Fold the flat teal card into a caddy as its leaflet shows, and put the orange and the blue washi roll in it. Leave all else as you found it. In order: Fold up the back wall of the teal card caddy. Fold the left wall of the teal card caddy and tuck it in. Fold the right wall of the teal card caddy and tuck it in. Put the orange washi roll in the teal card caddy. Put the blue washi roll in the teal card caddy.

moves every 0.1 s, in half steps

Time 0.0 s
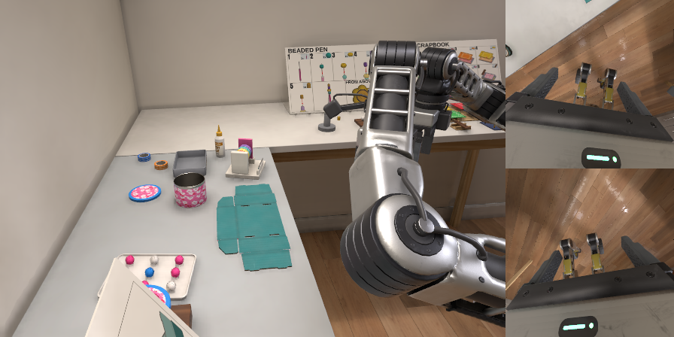C526 R593592444500600500559500581110e646570480 L551581388500600500559500581110e534558326

hold
hold
L504500502502498499500
L509502506504496495500
L514504509504494492500e501498494
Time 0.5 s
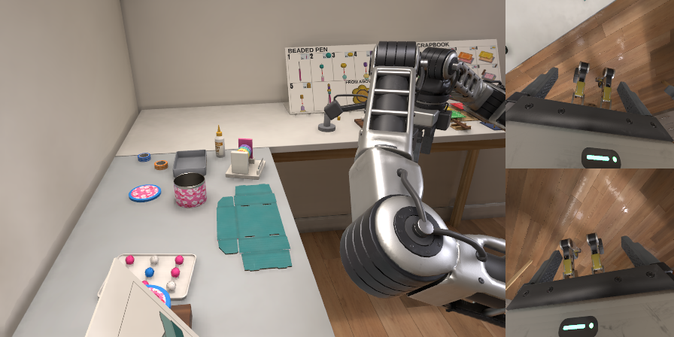C526 R593592444500600500559500581110e646570480 L552581389501600501558498582110e534559326

L520504510506492488500e501496492
L527502513509490486500e500496490
L533502515510486483500e500498490
L540502518511482477500e500498490
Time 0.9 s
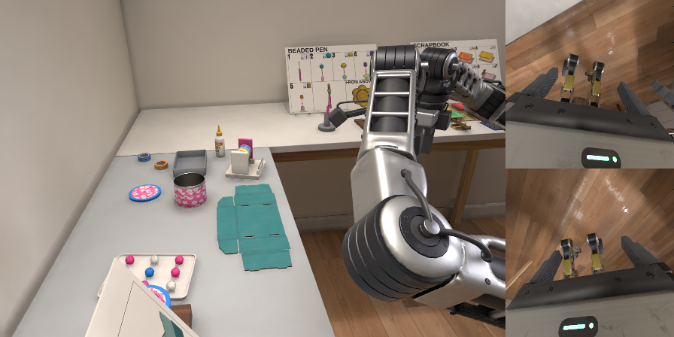C526 R593593444500600500559500581110e646570480 L559582392513599509549486586110e535558324

L545498521512478472500e501498487
L550494525511476467500e502494486
L556492526510472463500e502496486
L559486526508468460500e501496482
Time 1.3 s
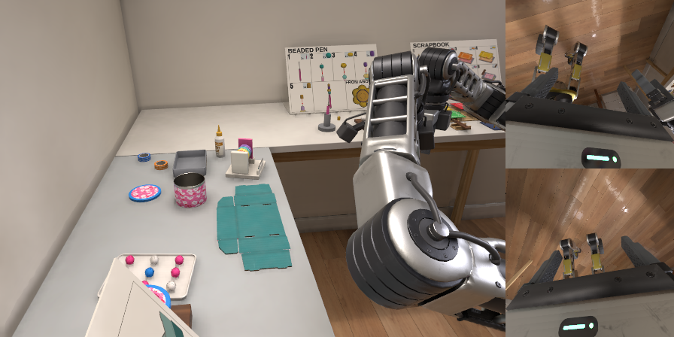C526 R593593444500600500559500581110e646570480 L569581397532593520529471591110e535557321

L560476528506464454500e501496482
L560468531505460449500e502496479
L555462532503458443500e502498476
L550452535499454437500e502498476
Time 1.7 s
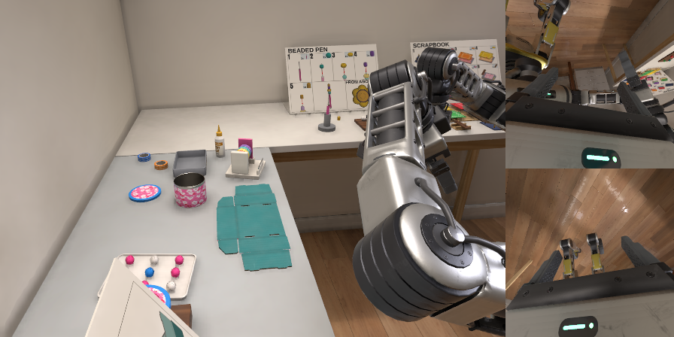C526 R593593444500600500559500581110e646570480 L583573404559572538482466592110e535556317

L543444538494450430500e502498476
L531438539491448427500e503498473
L515432541488446422500e504498472
L497428544485444415500e504500472
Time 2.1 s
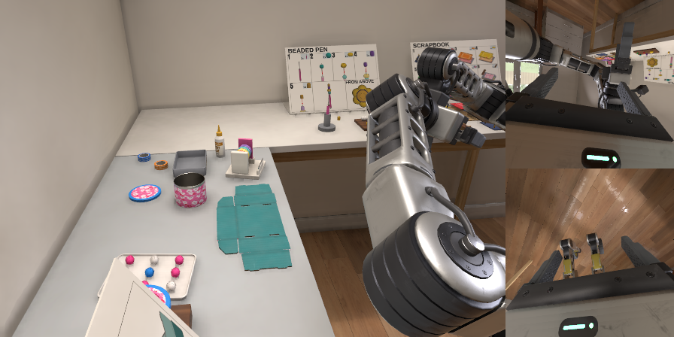C526 R593593444500600500559500581110e646570480 L588559414570538560435498576110e536555312

L480426544481444410500e504502475
L462426543479446404500e505500476
L445426543479446399500
L428430537477446393500
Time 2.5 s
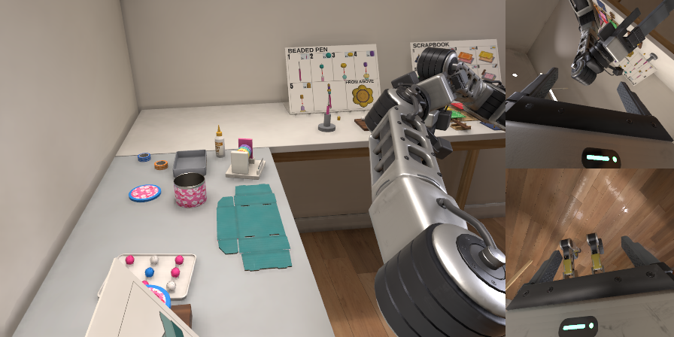C526 R593592444500600500559500581110e646570480 L579543423554502584432561542110e537554307

L412438532478448388500
L400454526479450386500
L391476517480450384500
L385496505481450385500
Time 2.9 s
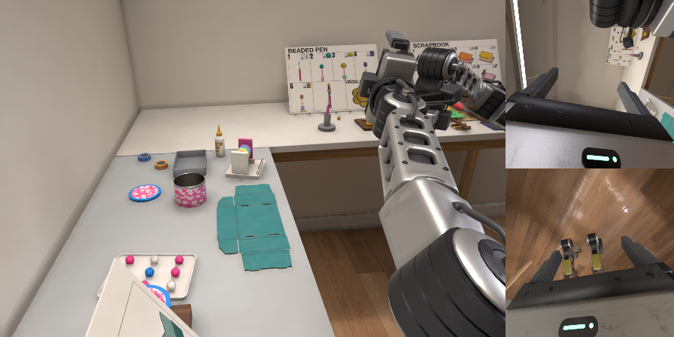C526 R593592444500600500559500581110e646570480 L556535428511488599497599513110e539553303

L382516494483448389500
L382534484485444395500e502498493
L390552474484444403500
L404566463481444410500
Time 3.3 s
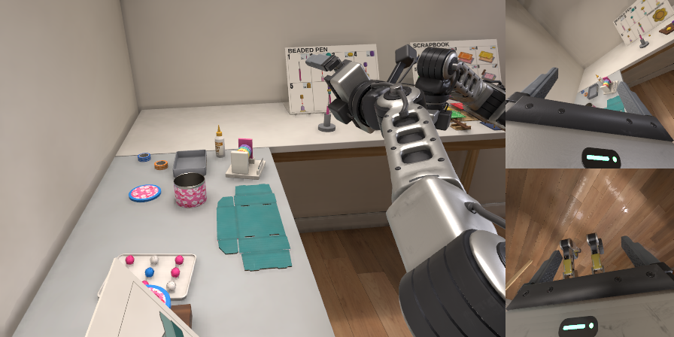C526 R593592444500600500559500581110e646570480 L531544423467509594564575515110e540552301

L423574452479444416500
L446580443477448420500
L467582438476450426500
L488580432473452433500e509484499
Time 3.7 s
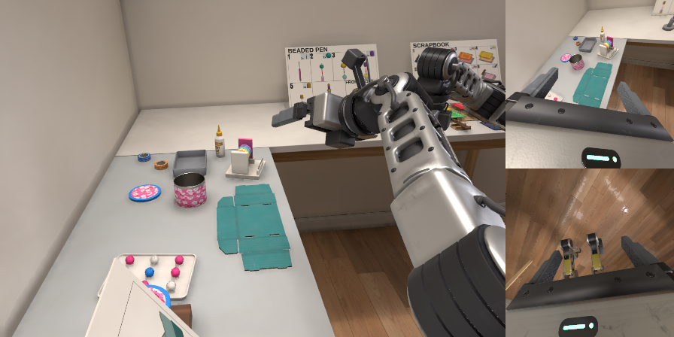C526 R593593444500600500559500581110e646570480 L521561410451549572587533537110e541550300

L505574429471456437500e509484499
L519564427469460441500e507488500
L530556426468464446500e506490501
L540546429470468452500e506490501
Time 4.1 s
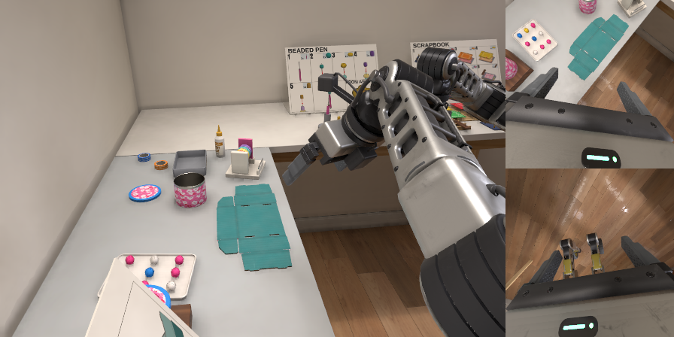C526 R593592444500600500559500581110e646570480 L526575394462581544581506558110e543548300

L544534431471472457500e504492499
L546524434469476461500e504492499
L545516440471480464500e504492502
L543510447473484470500
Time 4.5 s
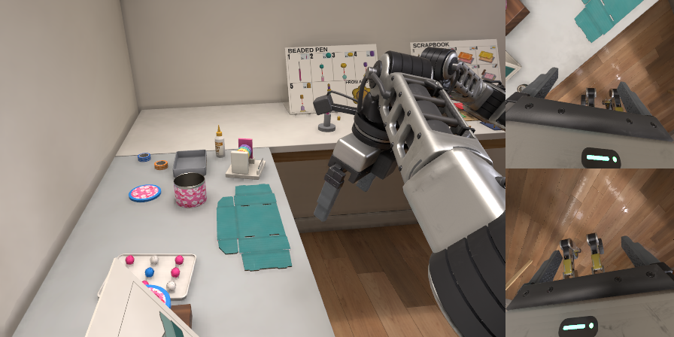C526 R593592444500600500559500581110e646570480 L536580380482596520570498571110e544546299

L539504452477486475500
L535500457480490480500
L529498464483492483500
L523498471485494486500
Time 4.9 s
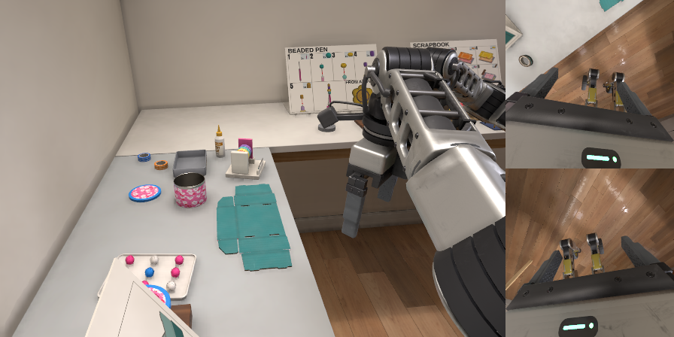C526 R593592444500600500559500581110e646570480 L544580371495600505564499577110e544545299

L517496480487496489500
L512496486493498493500
L507500493496498495500
hold
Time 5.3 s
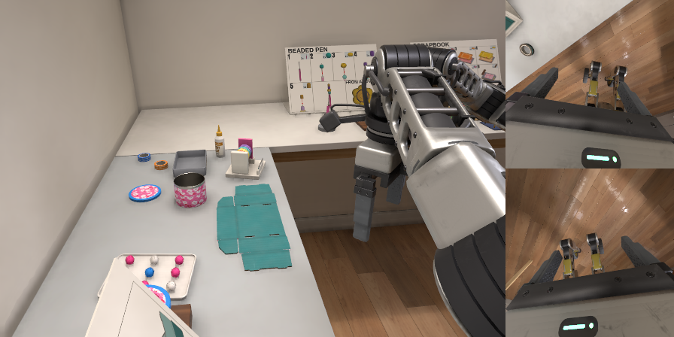C526 R593592444500600500559500581110e646570480 L546580368500600500563500578110e545545299

hold
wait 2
R499500496498500501500
R497500490496502501500
R497500482491504501500e499496498
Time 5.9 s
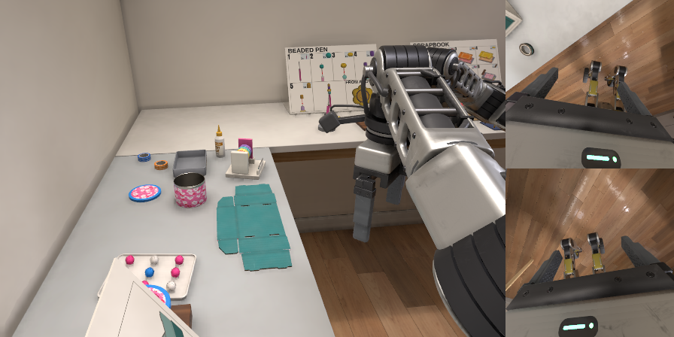C526 R593592443500600499559501580110e646570480 L546580368500600500563500578110e545545299

R496500474487506502500e506494501
R496500464481508501500e506494501
R496496454477510502500e502494499
R494494445473512500500e504490499
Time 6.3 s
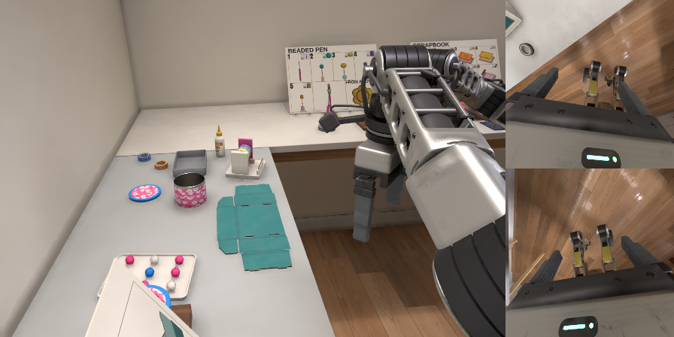C526 R592592435498599486564512576110e647568480 L546580368500600500563500578110e545545299

R494490438467516499500e504490499
R494484430462520498500e504492499
R496476424459522495500e508492501
R496468419454526491500e506488498
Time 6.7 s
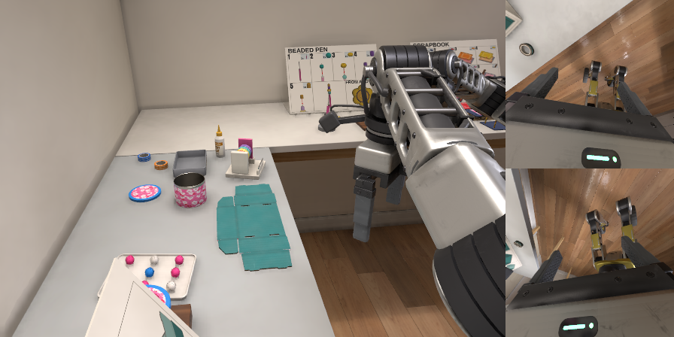C526 R591590422496593464573528563110e648566480 L546580368500600500563500578110e545545299

R493458416449530488500e507490500
R492446417445534483500e507490500
R488436419442538475500e509486499
R482426424439542470500e512486499
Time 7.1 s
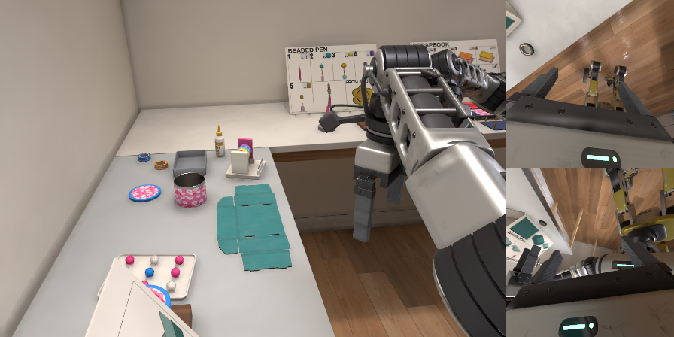C526 R589578402493570429590535525110e649563480 L546580368500600500563500578110e545545299

R476418433435546465500e512486499
R468410446432548458500e512486499 L500498500
R456406463430548452500e512486499
R443406480428550446500e510486497
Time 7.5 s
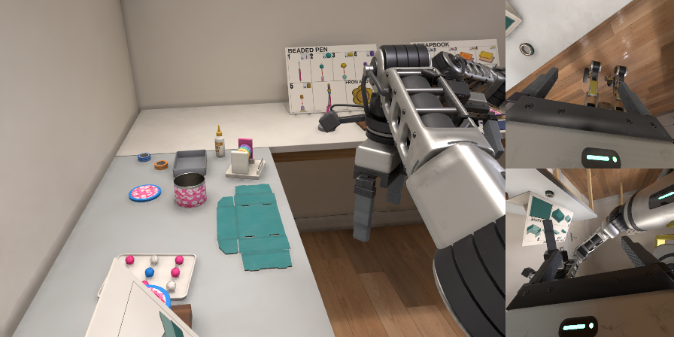C526 R582559390479533408598506480110e651560479 L546579368500600500563500578110e545545299

R433410499426552443500e514486499
R425418520423554438500e514486499
R417434543423554435500e514488499
R413452564422556433500e513488498
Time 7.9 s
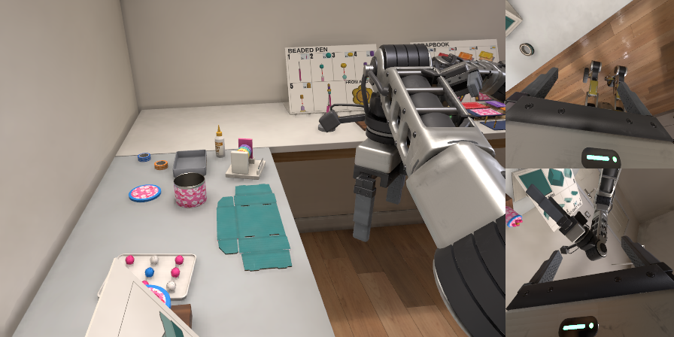C526 R566541393449498414572445458110e654556479 L546579368500600500563500578110e545545299

R413472581421556432500e513488498
R417494593422556433500
R423516598424556436500
R435536594429554440500e496496498
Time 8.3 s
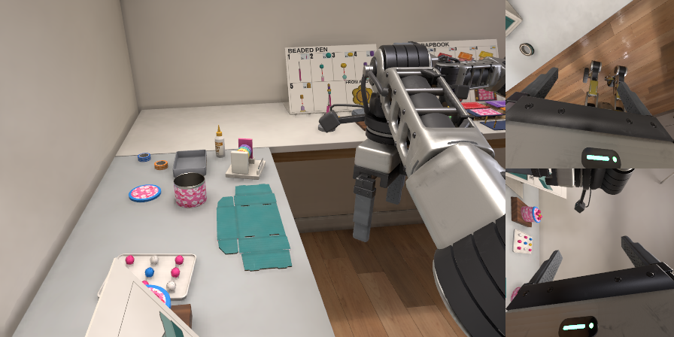C526 R549539410418490443525405480110e656553478 L546579368500600500563500578110e545545299

R448550582440548445500e489502498
R462562567451542446500e483504497
R473572552458536446500e480504497
R488580538463530445500e480504497
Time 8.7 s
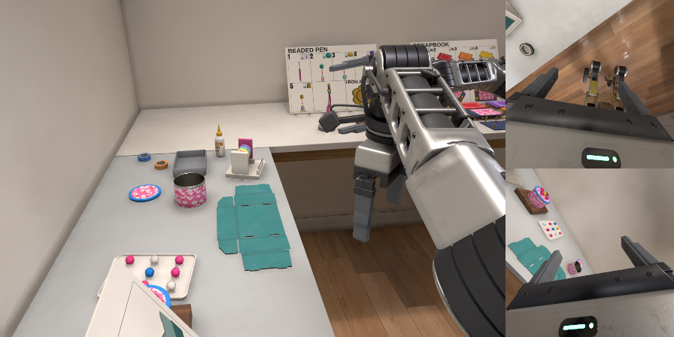C526 R539552428404515478479406526110e653554477 L546579368500600500563500578110e545545299

R503584525464526444500e483504497
R517588513469522444500e485504496
R529586499473518443500e485502496
R539578492476514443500e485502496
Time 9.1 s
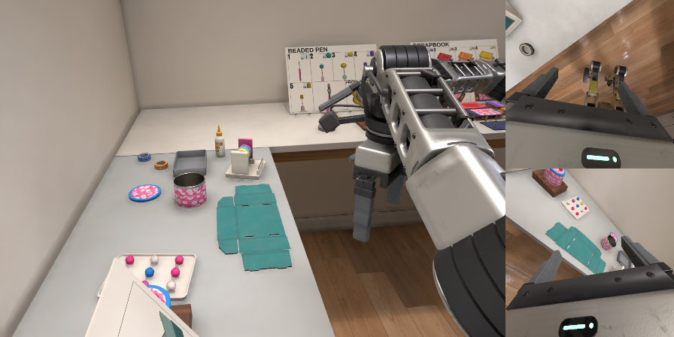C526 R541569431412546485453427550110e649555477 L546580368500600500563500578110e545545299

R545570484478510446500
R551562478481506450500
R553552474482502451500
R554542473484500455500
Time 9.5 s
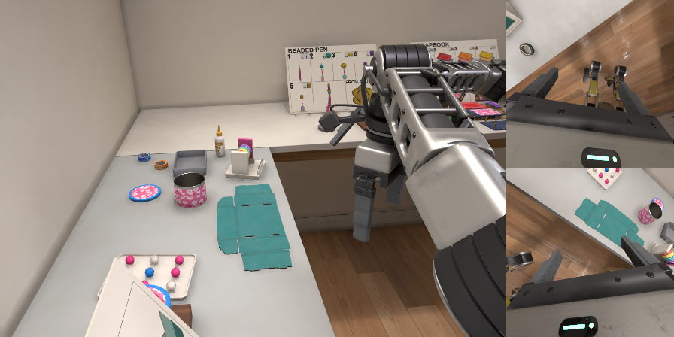C526 R553585426439576480432463564110e646555476 L546579368500600500563500578110e545545299

R553534474486498461500
R550526476488496467500
R545518480490496470500
R539512482493496473500
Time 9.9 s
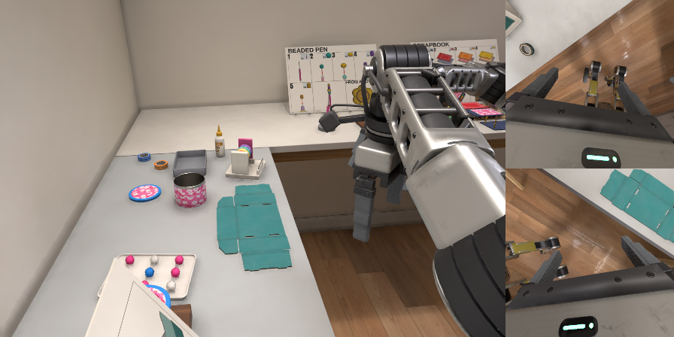C526 R564591421461588471425488565110e644556476 L546579368500600500563500578110e545545299

R533508484494496478500
R525506487494496485500
R517504493496498491500
R509502496498500494500
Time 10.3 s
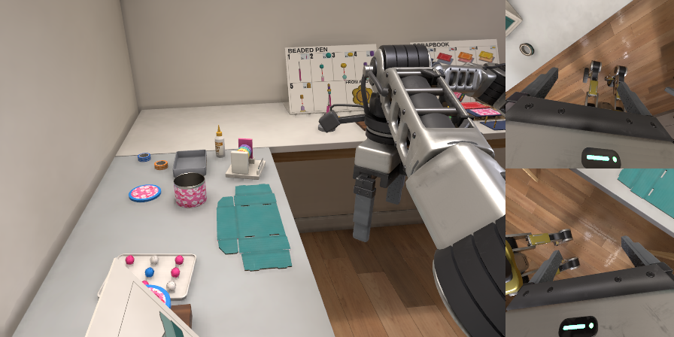C526 R569592418473590466422500563110e643557475 L546579368500600500563500578110e545545299

hold
hold
hold
B502500497
R500500500 B506500488
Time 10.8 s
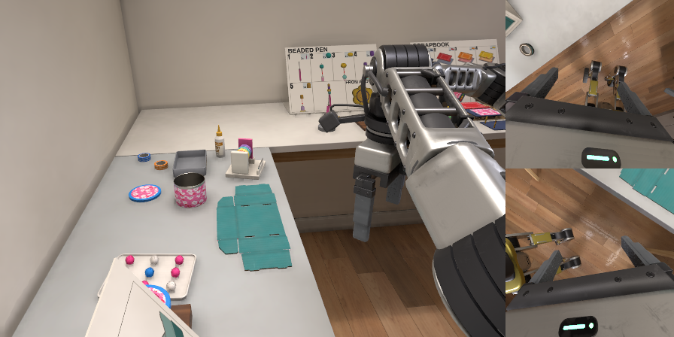C526 R570592418474591466423502563110e643557475 L546579368500600500563500578110e544545300

B512500476
B519499465
R500500503 B525499455
L500500503 B529499445
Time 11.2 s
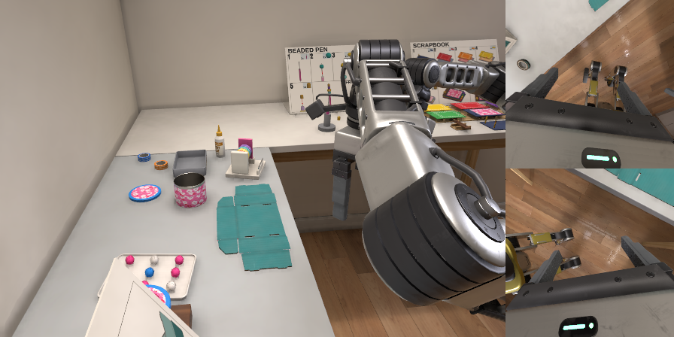C526 R570592428472591469428501569110e649557480 L542579380500600500569500572110e533545315

R501500501 L500500503 B533498437
B536497431
B539497427
B540498424
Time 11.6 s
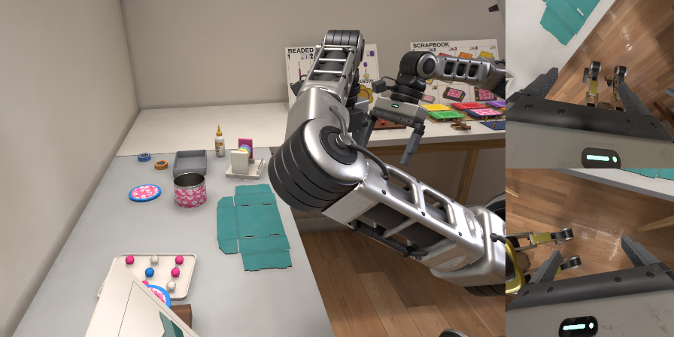C526 R575592456465591476445502584110e663557488 L537579416500600500583500555110e515545350

B541497423
B540497423
L502500501 B539497426
B536498431
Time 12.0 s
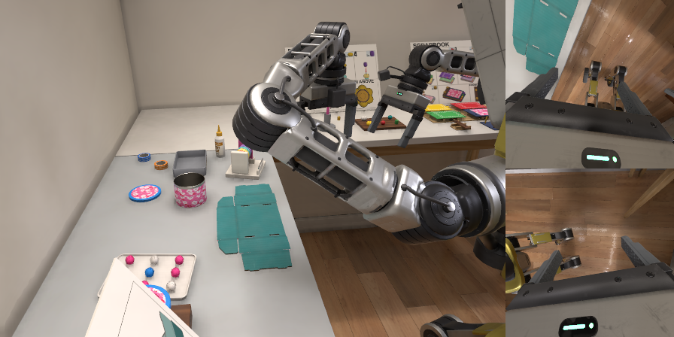C526 R585592479461591483464502593110e679557493 L539579448500600500593500537110e503545393

R500500500 B533498437
B529498444
B524499454
B519499464
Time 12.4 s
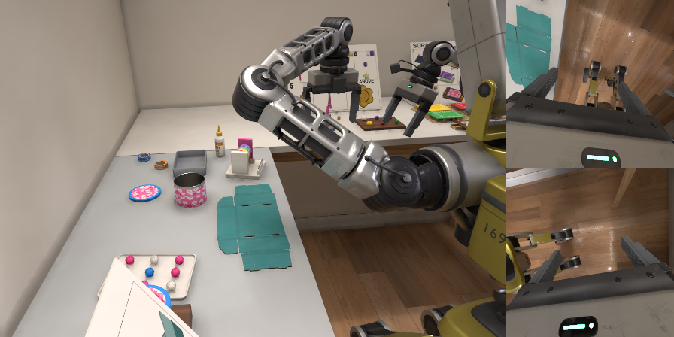C526 R599592499458590491483502599110e692557494 L548580478500600500598500518110e502545426

R498500498 L498500498 B513500475
B507500487
R496500497 L496500497 B505500497
B514500501
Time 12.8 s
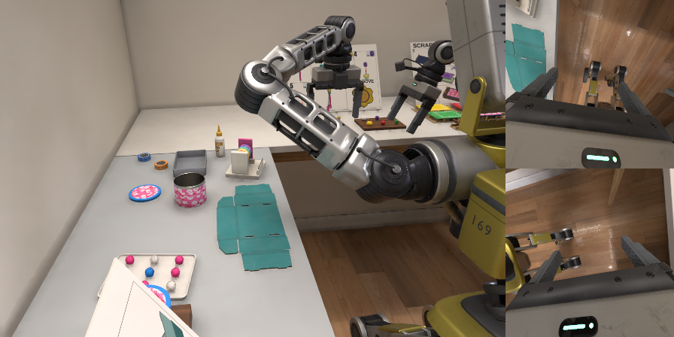C526 R603592504458591493488502599110e695557494 L551579485500600500599500513110e502545436

R500500502 L500500500 B530500501
B545500500
B553500500
B556500500
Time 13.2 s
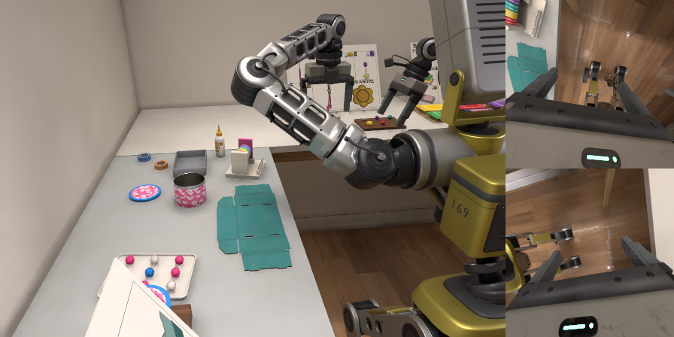C526 R599592521458591493488501599110e692557511 L548579501500600500599500513110e499545452

B553500500
B544500500
B532500500
B516500500
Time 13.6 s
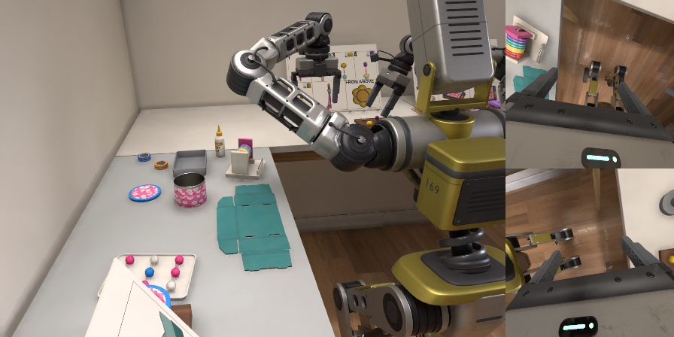C526 R596593541458591493487502599110e688557531 L544580521500600500599500513110e496545472

B504500502
B499500507
B501500513
B504500520
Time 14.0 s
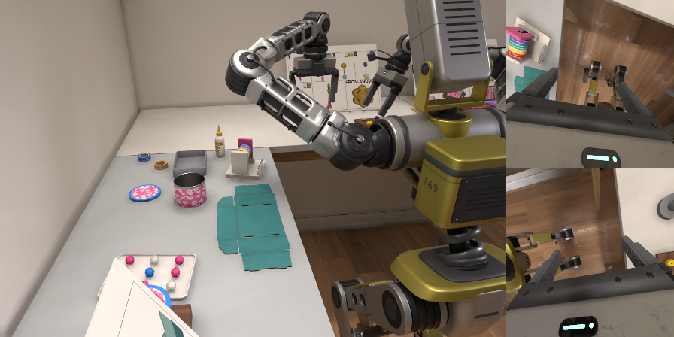C526 R594592541458591493486502599110e686557534 L543579521500600500599500514110e495545471

B505500528
R498500500 L498500500 B506500534
B508501540
R498500499500498500500 B509501546
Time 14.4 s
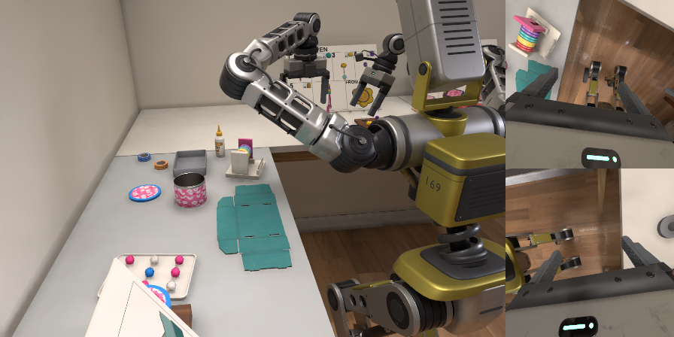C526 R583592541459591488476502597110e676557543 L534579516500600500597500525110e492545461

B509500552
B510500557
B511501562
B511501566
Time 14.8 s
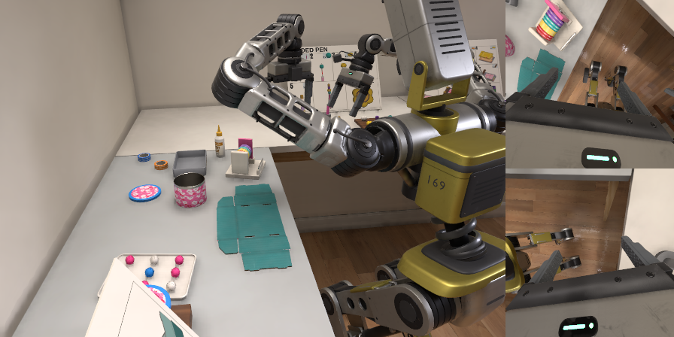C526 R566592540462591481459502591110e657557557 L522579506500600500591500541110e490545445

L499500497 B512501570
B513501573
B513501577
B513501580
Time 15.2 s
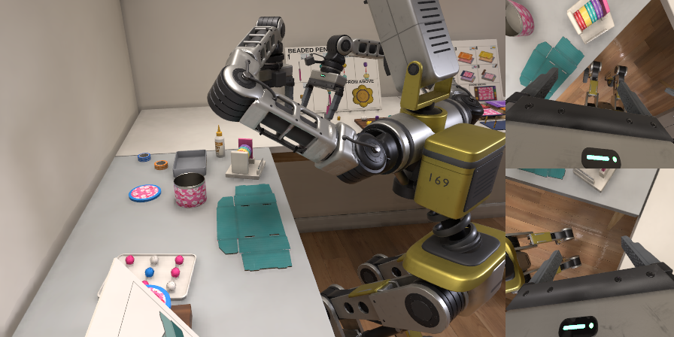C526 R544592532467591473439502580110e629557570 L509580490500600500580500560110e491545423

B514501581
B515501582
B515501584
B514501584
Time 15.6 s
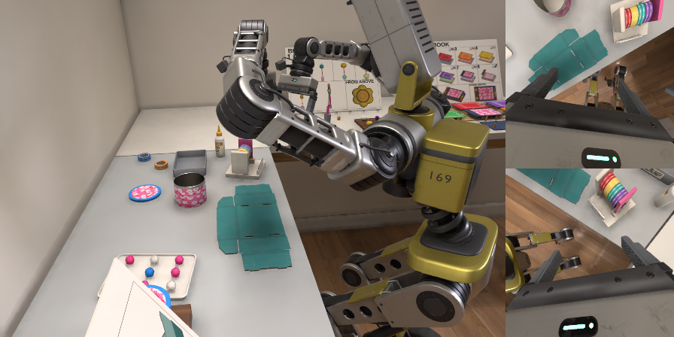C526 R523592519475591466421502562110e595557577 L499579469500600500562500578110e499545400

B514501583
L500500500 B514501583
B514501582
B514501579
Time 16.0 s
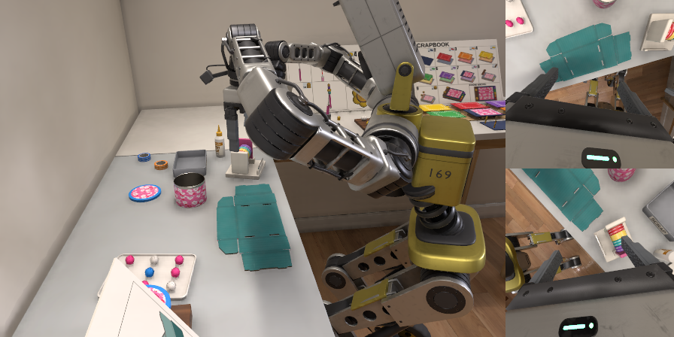C526 R507592503483591461410502543110e561557575 L495579449500600500543500590110e512546379

B513501576
B513501574
B512501570
B511500566
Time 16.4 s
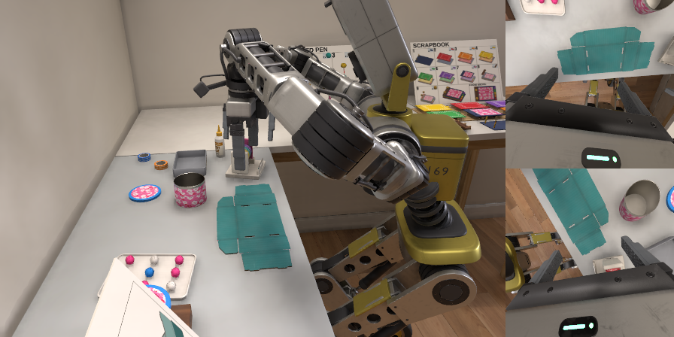C526 R494592480494591458402502518110e531557565 L496580425500600500519500598110e527545364

B511500562
B510501557
B509501551
R500500500 L500500500 B508500546
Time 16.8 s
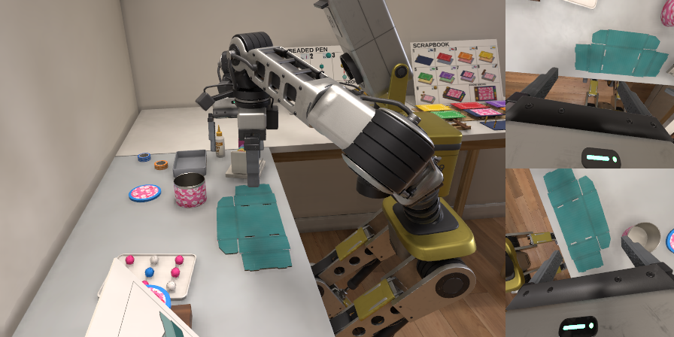C526 R488592463501591458400502501110e510557554 L500580409500600500501500600110e542545354

B507500540
B506500534
L500500500 B505500527
L500500502 B503500520
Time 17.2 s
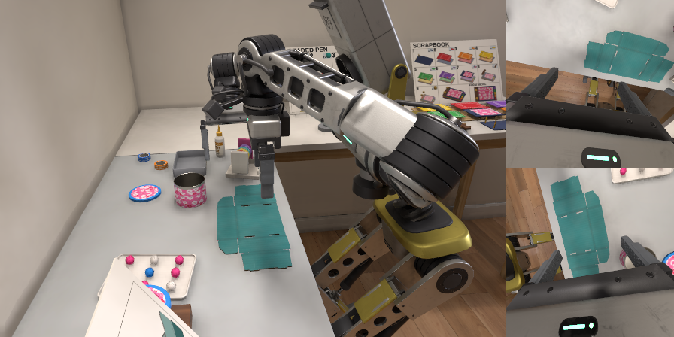C526 R486592454505591458400502491110e499557545 L503580401500600500491500600110e551545350

R500500502 B502500514
B501500507
R500500502
hold
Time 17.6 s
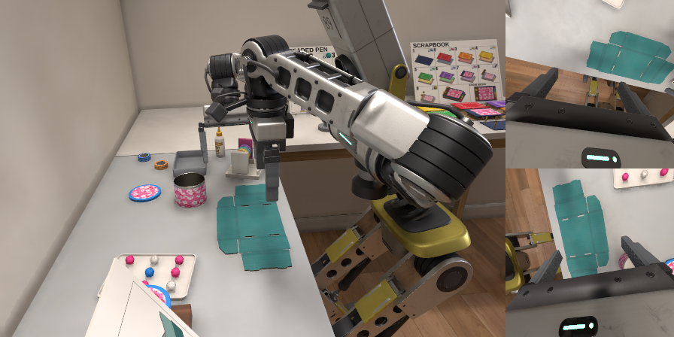C526 R486592451507591458401502488110e496557543 L505580399500600500488500599110e553545350

hold
hold
E500503
E500520
E499544
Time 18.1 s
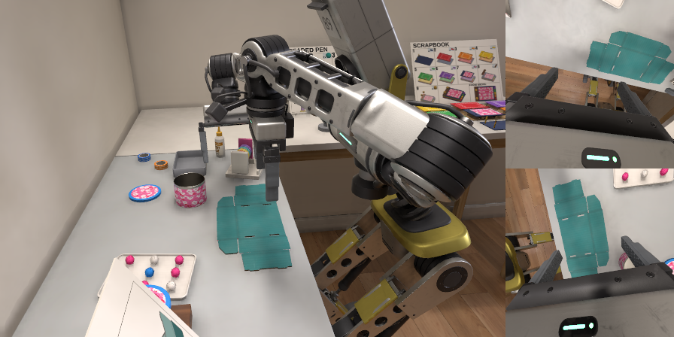C526 R486592451507591458401502488110e496557543 L505580399500600500488500599110e553545350

E499561
E499558
hold
hold
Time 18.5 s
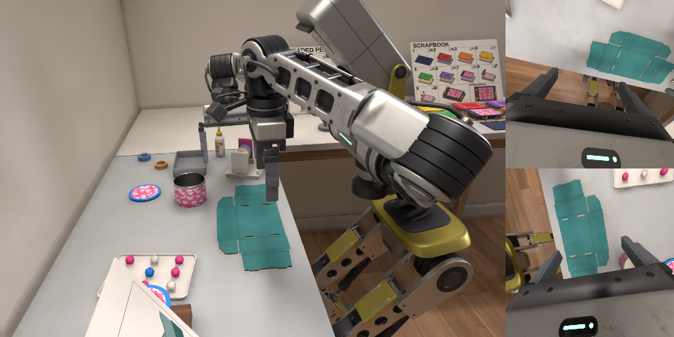C526 R486592451507591458401502488110e496557543 L505580399500600500488500599110e553545350

hold
hold
hold
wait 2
R503536492500502500500 L498538512500500500463
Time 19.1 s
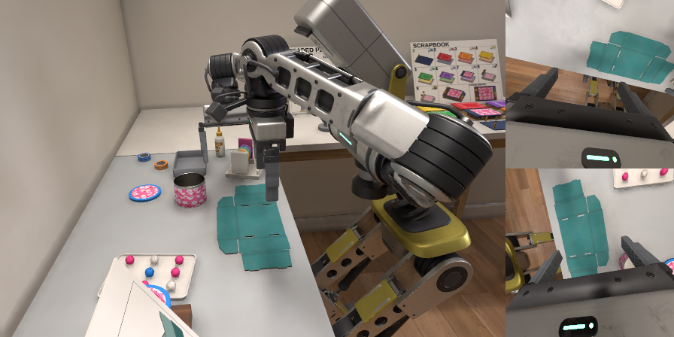C526 R486592451507591458401502488110e496557543 L505580399500600500488500599110e553545350

R505570485 L496576522500502500460
R505584485500502500500 L494590525500502500460
R504578487500504500500e491524494 L493586527500502500460e478516500
R503570492 L493588527500502500460e475514504
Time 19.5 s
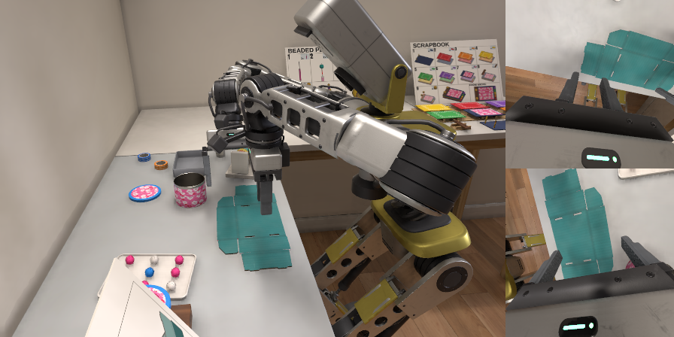C526 R487609448506591458401502490110e493563542 L504597404500600500489500599029e549550349

R503564496 L494584523500502500471
R500560500 L498552514
R500552500 L499516506
R500530500
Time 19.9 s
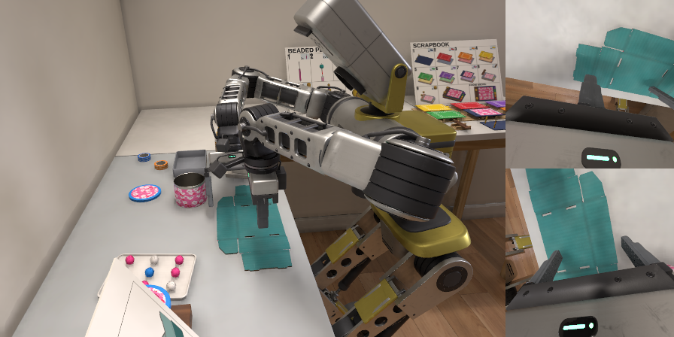C526 R487622447506591458400502490110e492568542 L503609407500600500490500600000e545552349

R500510500
hold
hold
R500520502
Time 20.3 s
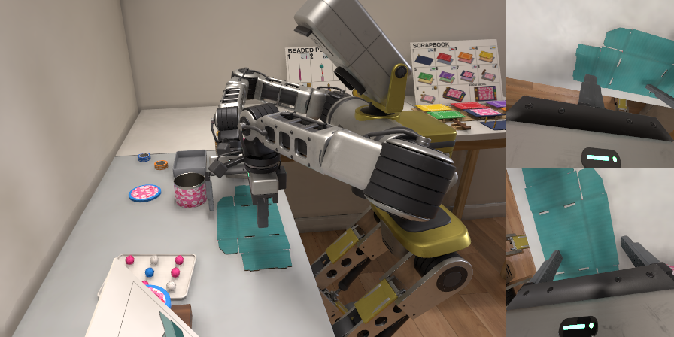C526 R487623447505591458400501490110e492569542 L503609407500600500490500600000e545552349

R502538502500500498500
R502538502
R500524500
R502522500
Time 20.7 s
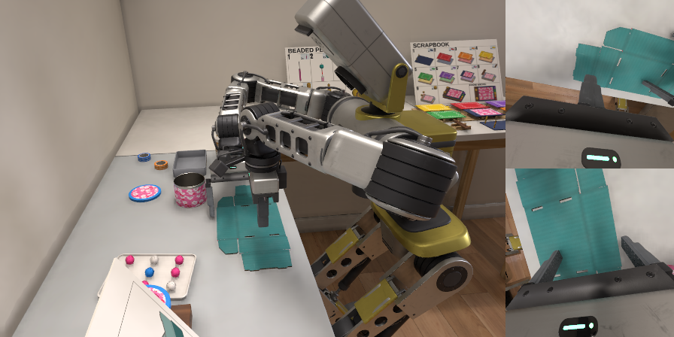C526 R487628447506590457400502490110e491572542 L503609407500600500490500600000e545552349

R502522500502500498495
R504520501
R506520501502500500495
hold
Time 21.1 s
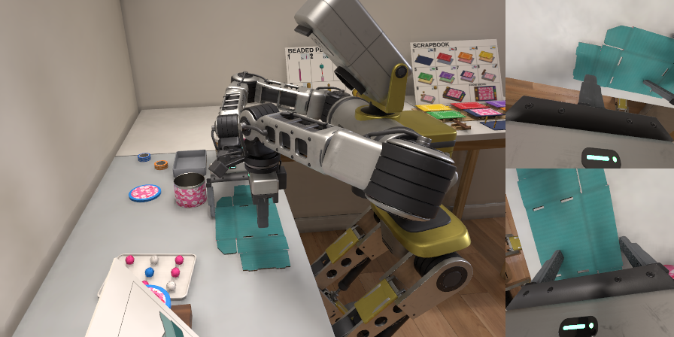C526 R487628447506590457400502491104e491572542 L503609407500600500490500600000e545552349

R506520501504498499495
hold
R506520501502498500495
R506520501502500500505e499498494
